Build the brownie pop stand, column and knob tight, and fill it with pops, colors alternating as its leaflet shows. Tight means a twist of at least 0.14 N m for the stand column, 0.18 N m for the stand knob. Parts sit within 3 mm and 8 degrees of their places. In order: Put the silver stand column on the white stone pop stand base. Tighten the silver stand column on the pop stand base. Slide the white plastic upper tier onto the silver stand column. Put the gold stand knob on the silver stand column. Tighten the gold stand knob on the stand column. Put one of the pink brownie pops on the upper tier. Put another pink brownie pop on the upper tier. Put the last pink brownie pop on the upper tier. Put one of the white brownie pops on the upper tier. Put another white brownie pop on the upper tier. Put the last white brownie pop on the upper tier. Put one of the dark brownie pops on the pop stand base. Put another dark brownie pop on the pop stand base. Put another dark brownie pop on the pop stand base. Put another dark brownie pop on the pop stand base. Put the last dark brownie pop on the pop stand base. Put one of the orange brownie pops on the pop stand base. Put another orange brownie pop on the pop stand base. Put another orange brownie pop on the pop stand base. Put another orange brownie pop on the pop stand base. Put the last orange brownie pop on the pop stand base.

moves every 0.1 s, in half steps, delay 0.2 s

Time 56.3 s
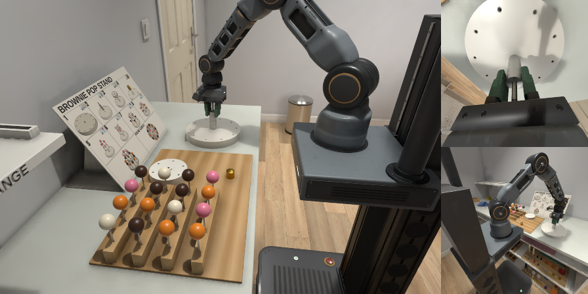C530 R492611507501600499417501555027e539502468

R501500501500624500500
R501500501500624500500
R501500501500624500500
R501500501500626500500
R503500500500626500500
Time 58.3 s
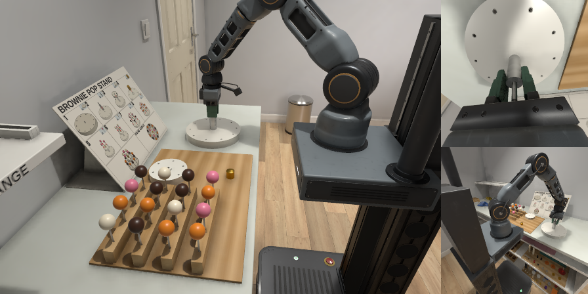C530 R492611507501600500467500406027e539502468

hold
R500500500500492500500
R500500500500458500500
R500500500500420500500
R500500500500398500500
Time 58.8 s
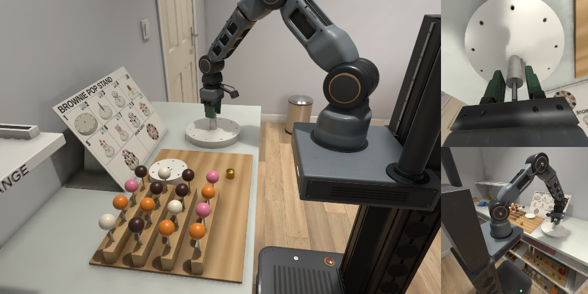C530 R492611507501600500465500406039e539502468

R500500500500394500500
R500500500500394500500
R500500500500396500500
R500500500500396500500
R501500501500396500500
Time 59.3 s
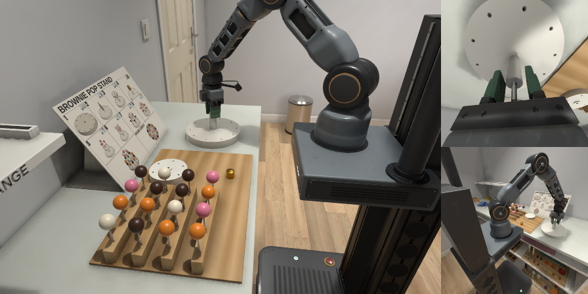C530 R492611507501600500555499416039e539502468

R501500501500394500500
R500498500500394500500
R500500500500396500500
R500500500500402500461
R500500500500436500500
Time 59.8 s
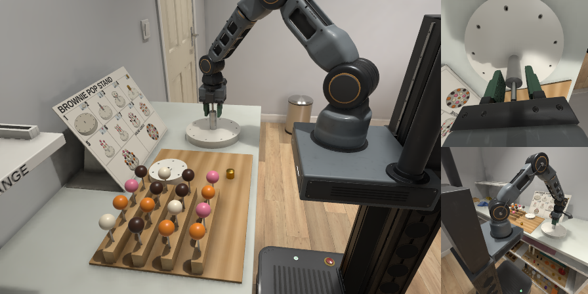C530 R492611507501600500600499495039e540502468

hold
hold
hold
hold
hold
hold
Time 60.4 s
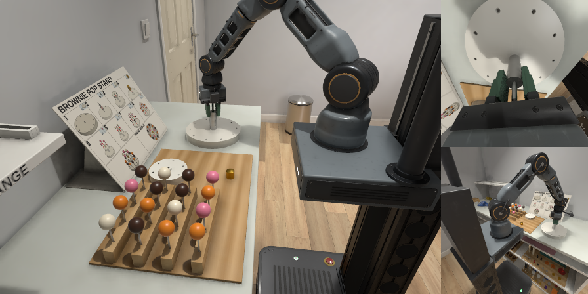C530 R492611507500600500597500523027e539502468

R501500499499548499500
R501500499499598499500
R501500499499620499500
R503500500499616499500
R503500500500588500500
R501500499500558500500
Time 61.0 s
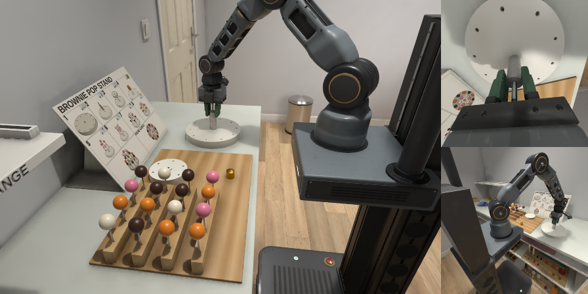C530 R492611507501600500587499450027e539502468

R501500499499542499500
R501500499500540500500
R503500500500540500500
R503500500499538501500
R503500500500538500500
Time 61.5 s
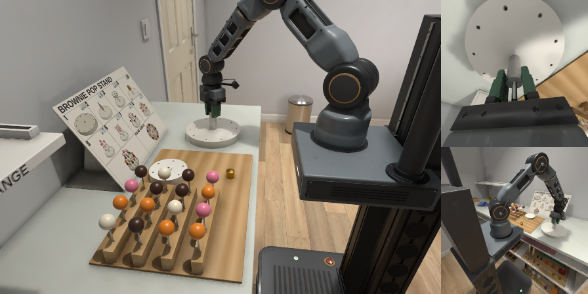C530 R492611507501600500558500418027e539502468

R501500499500538500500
R501500499500530500500
R501500499500520500500
R500500500500498500500
hold
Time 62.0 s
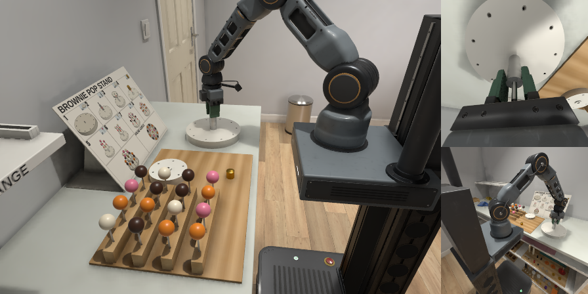C530 R492611507501600500535500406027e539502468

hold
hold
hold
R500500500500498500515
hold
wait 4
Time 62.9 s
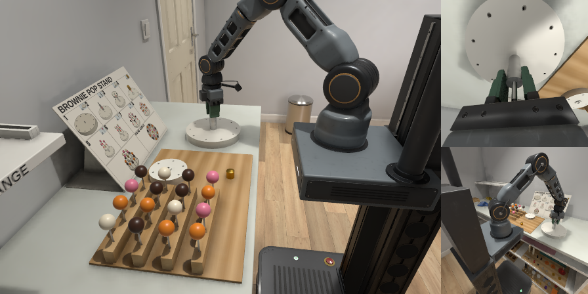C530 R492611507501600500537500407033e539502468

R500496500
R500482500
R500464500
R501444499
R499432496501500501496
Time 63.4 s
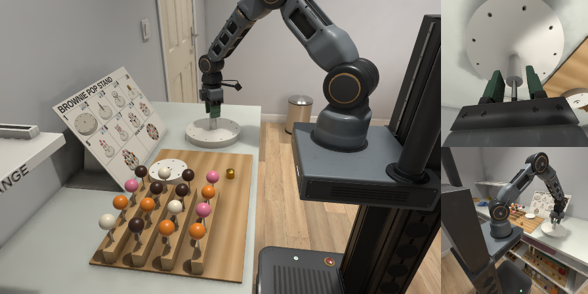C530 R492609507501600500537500407042e541500467

R488432473
R474446444
R461480416499500499506
R452512399
R448530389
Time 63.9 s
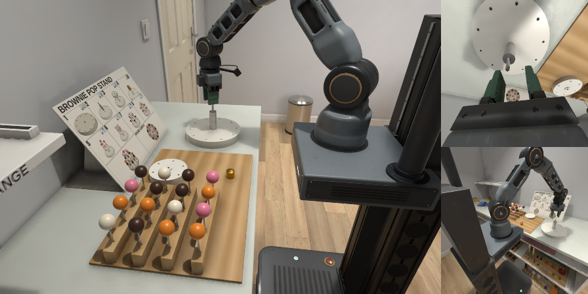C530 R489593499500600501537501407038e544493458

R448532386
R450530387499502501500
R448530389
R448530389
R448530389
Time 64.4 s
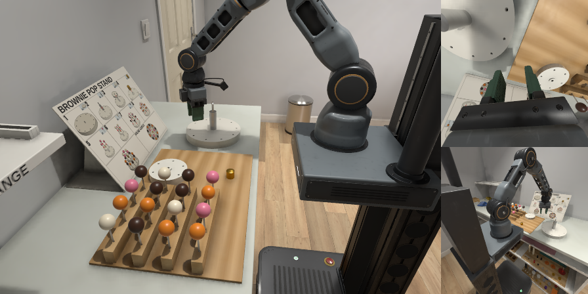C530 R476601470501600501537500407038e535496447

R448530389
R450532393499502501500
R456538409
R467544431
R481542463
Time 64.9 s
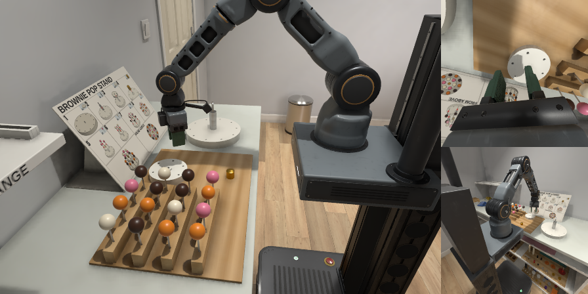C530 R462609442501600501536500407038e525504435

R492534486
R499522499
R500512500
hold
R500502500
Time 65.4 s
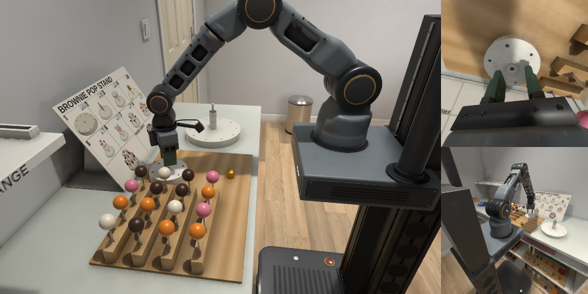C530 R459617435500600500536500407038e521509433

hold
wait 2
R497516503
R494530506
R494536506
R497530503
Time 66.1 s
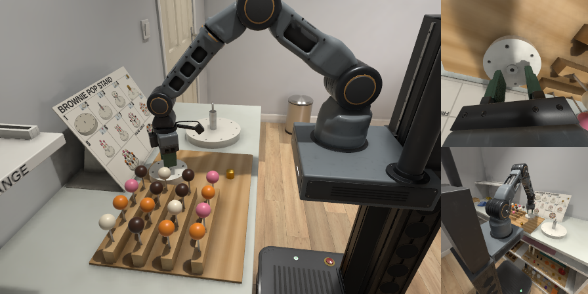C530 R459620435500600500536500407038e519512433

R500518500
hold
hold
R500500500500502500462
hold
hold
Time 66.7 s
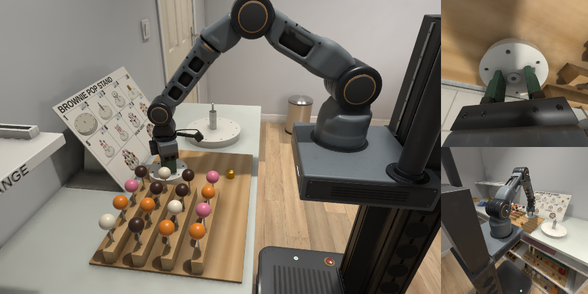C530 R458625436500600500536500407038e518514433

hold
hold
hold
hold
hold
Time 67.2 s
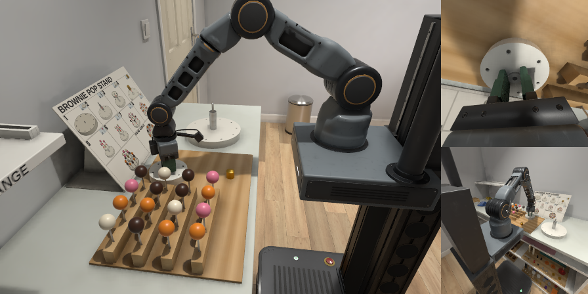C530 R458625436500600500535500406022e518514433

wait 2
R499494501
R499486501
R499476501
R500466500
R501448504
R507432513
R520422541500502500500
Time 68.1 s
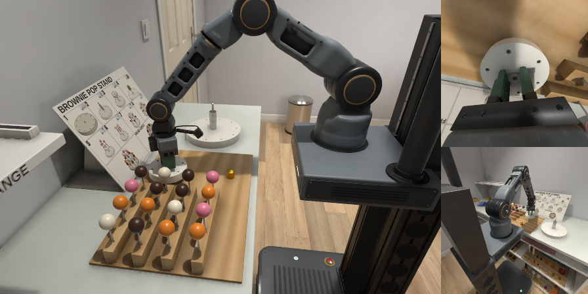C530 R458620436500600500535500406022e520510434

R534422573
R546434600500504500500
R553450613500504500500
R557458617500506500500
R557458617
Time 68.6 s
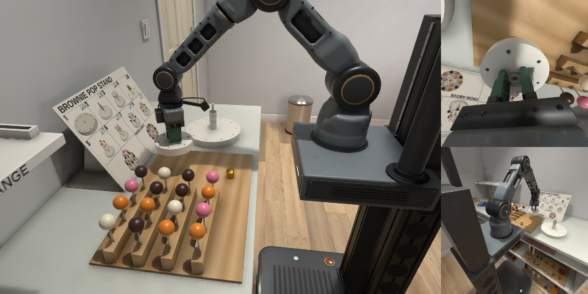C530 R466602452500600500533500406022e532498442

R556458618501504499500
R556460618501504499500
R556460618501506499500
R556458616
R553462613501504499500
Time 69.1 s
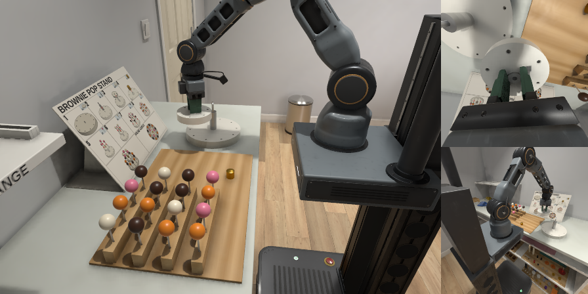C530 R480591482500600500529500404022e544492453

R548470601501504499500
R533494569
R515514533501502501500
R503520511
R501512504
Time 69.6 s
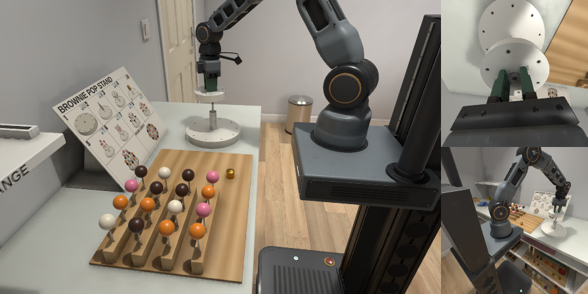C530 R492585506500600500526500403022e548492460

hold
R500500500
hold
hold
hold
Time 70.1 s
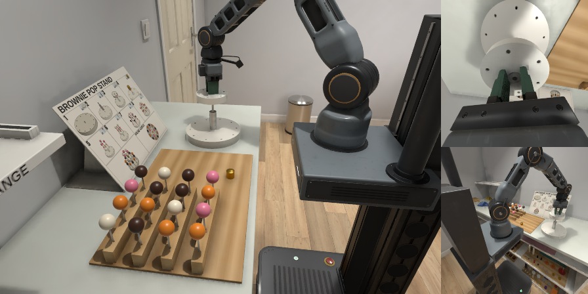C530 R492588507500600500525501403022e548493461

hold
R501500501
R501504501500498500500
R501508501
R503508500499500499500
R503508500
R501508501
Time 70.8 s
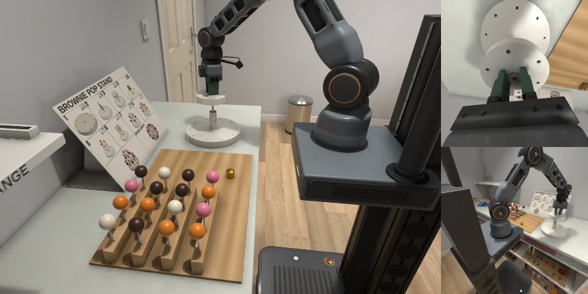C530 R492589507500600500526500404022e547493462

R500510500
R500510500
R501510499
R500514500
R500498500
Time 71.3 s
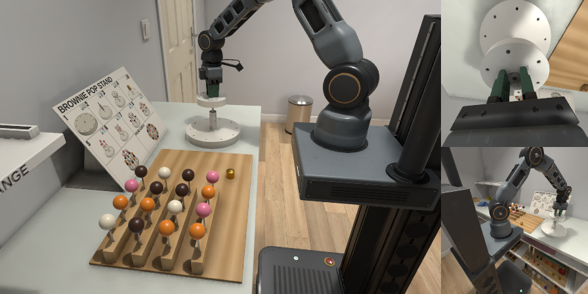C530 R492591507500600500526500403022e547494462

hold
hold
hold
hold
hold
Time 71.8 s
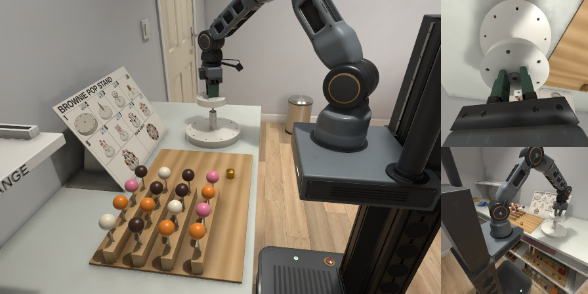C530 R492591507500600500526500403022e547494462

R500500500
R501504499
R501508499
R500510500
R500508500
R500508500
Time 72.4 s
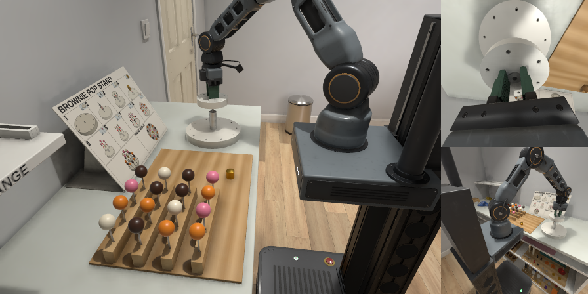C530 R492593507500600500526500403022e546494463

R500508500
R500508500
R500510500
R500510500
R500510500
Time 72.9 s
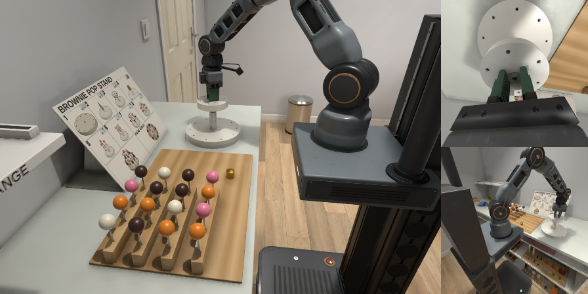C530 R492595507500600500526500403022e545495463

R500508500
R500508500
R500508500
R500510500
R500510500
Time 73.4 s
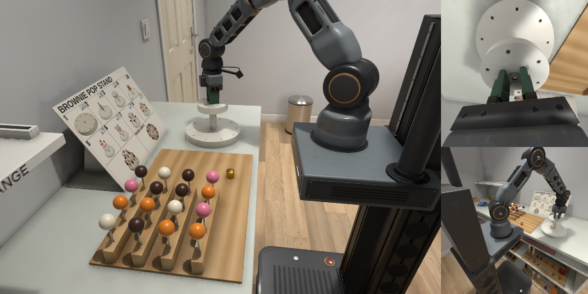C530 R492598507500600500526500403022e544496464

R500510500
R500508500
R500508500
hold
hold
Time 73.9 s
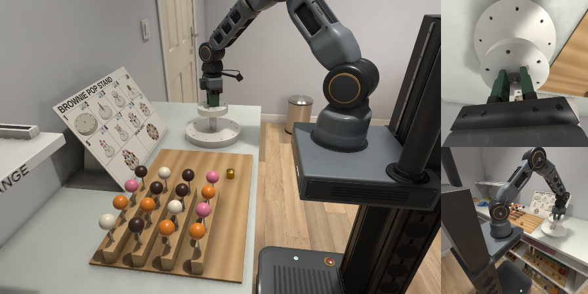C530 R492601507500600500526500403022e543497465

R500498500
hold
hold
hold
R500500500500500500515
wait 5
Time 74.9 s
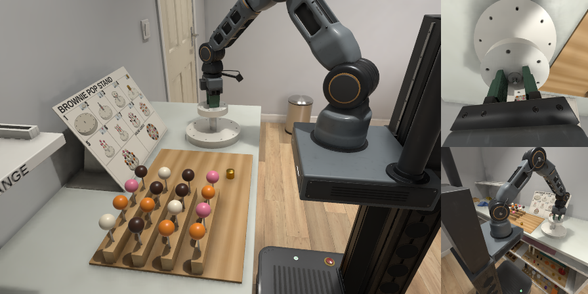C530 R492601507500600500526500403037e543497465

R500498500
R500494500
R500488500
R499478499
R500470497500498500508
R502458490501494499500
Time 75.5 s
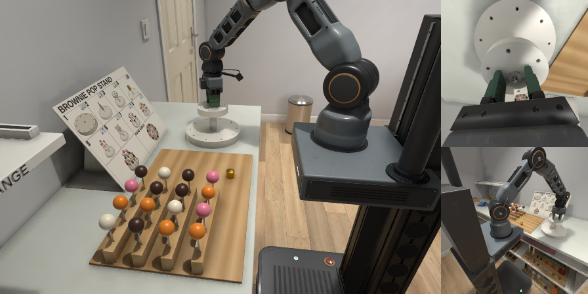C530 R492599507500600500526500403037e544496464

R506454475503484497500
R514478442503462494500
R520510414504442490500
R522530399506432489500
R520534394509428489500
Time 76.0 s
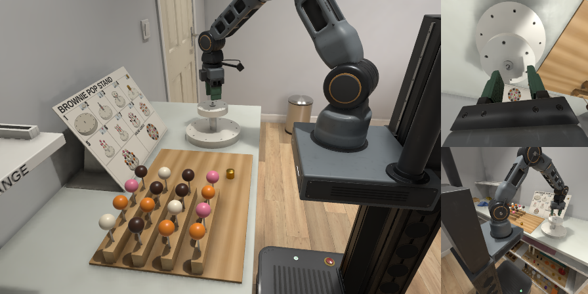C530 R494591499503600502544501410045e548490456

R522534393510428490500
R522534393509430492500
R523534394510430493500
R522534396511428495500
R520534394511428497500
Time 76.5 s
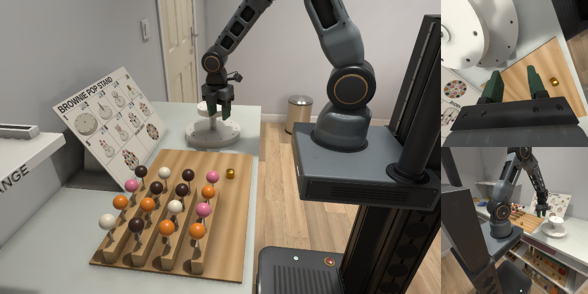C530 R500600471507599514589500455045e549486443

R519534393513430499500
R519534393511430500500
R517536397511432500500
R514542414510444502500
R510546438506458503500
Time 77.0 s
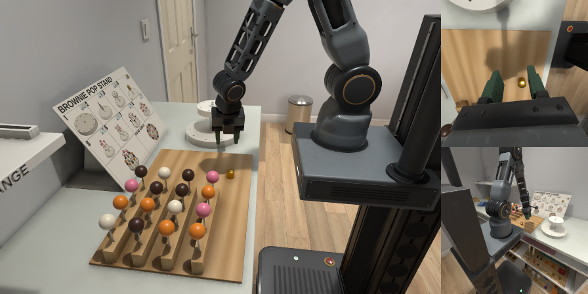C530 R505609444495596527598500518045e548486430

R505542468501478501500
R503534489500492500500
R500522497
R499512499
hold
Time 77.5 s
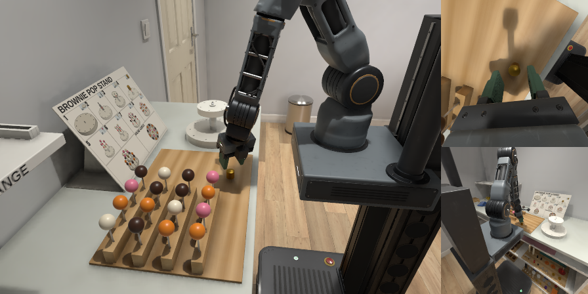C530 R507619433487595528590500543045e540491423

hold
hold
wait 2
R499518501
R497536503
R497542503
